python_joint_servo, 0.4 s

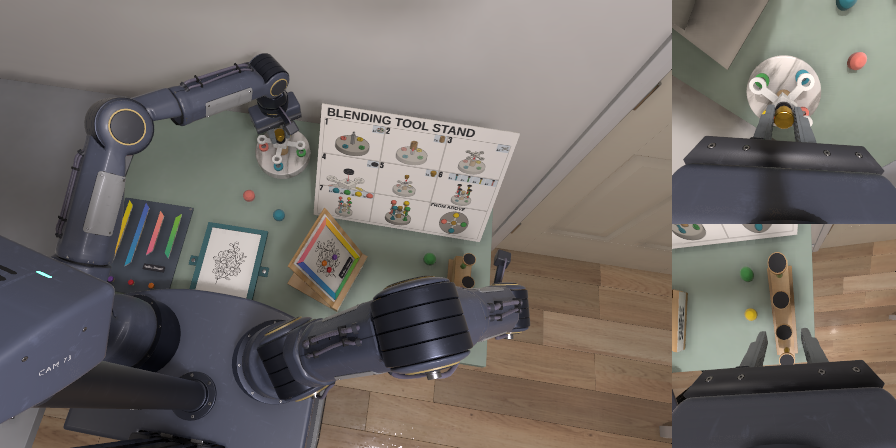R joints 51 8 -15 115 14 34 -79, 248 -524 135, 25 0 -97, 0 -100 0, 48. L joints -14 72 22 52 -41 72 -103, 596 -33 97, 0 0 -100, -58 81 0, 26. Torso joints 541. Base. Camera -9 -276 1105, 36 6 -93, 17 -99 0
right.servo_j([0.898, 0.141, -0.265, 2.006, 0.245, 0.588, -1.373])
right.gripper.move(0.048)
left.servo_j([-0.244, 1.253, 0.383, 0.913, -0.724, 1.256, -1.800])
left.gripper.move(0.026)
torso.move(0.541)
base.move(0.000, 0.000, 0.000)

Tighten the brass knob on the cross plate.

right.servo_j([0.898, 0.142, -0.265, 2.005, 0.245, 0.588, -1.373])
left.servo_j([-0.245, 1.252, 0.382, 0.913, -0.722, 1.257, -1.792])
left.gripper.move(0.038)
